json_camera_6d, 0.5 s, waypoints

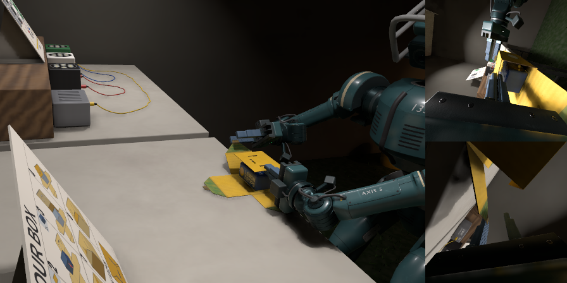R 72 -12 1137, -92 7 -40, 36 -31 -88, 34. L 144 72 990, -39 -36 84, -8 93 36, 0. Base. Camera 474, 9 -93 -36
{"right": {"position": [0.072, -0.012, 1.137], "rotation": [0.179, 0.950, -0.257, 0.359, -0.307, -0.882], "gripper": 0.034}, "left": {"position": [0.144, 0.072, 0.990], "rotation": [0.915, -0.074, 0.396, -0.081, 0.929, 0.361], "gripper": 0.000}, "base": [0.000, 0.000, 0.000]}

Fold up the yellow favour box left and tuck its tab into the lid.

{"right": {"position": [0.074, -0.016, 1.132], "rotation": [0.163, 0.963, -0.215, 0.367, -0.262, -0.893], "gripper": 0.027}, "left": {"position": [0.144, 0.073, 0.990], "rotation": [0.914, -0.063, 0.401, -0.092, 0.930, 0.356], "gripper": 0.001}, "base": [0.001, 0.000, 0.000]}
